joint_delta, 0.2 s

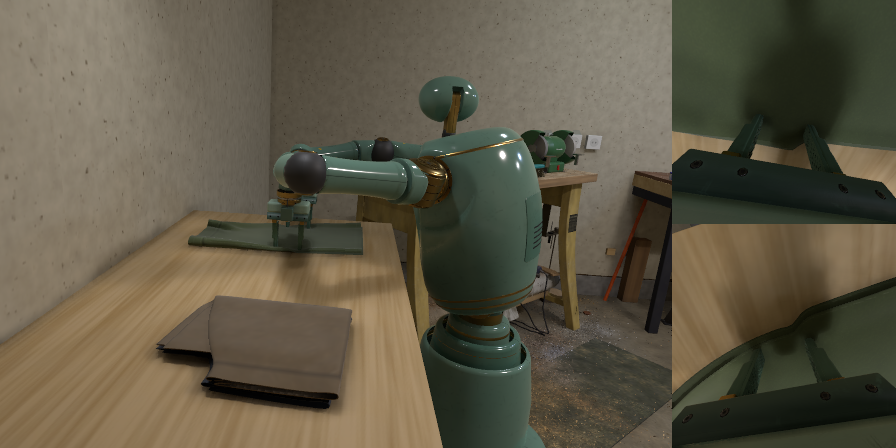R joints 113 -16 -100 48 -111 102 93, 577 119 817, 0 0 -100, -88 -48 0, 56. L joints 127 67 -113 121 -117 98 -39, 472 311 818, 0 0 -100, -88 -48 0, 56. Torso joints 154. Base. Camera -293 1326 1231, 50 -83 -27, -85 -53 6

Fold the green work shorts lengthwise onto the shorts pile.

R495497498493500497497500 L495498499497499495502500 B500500500
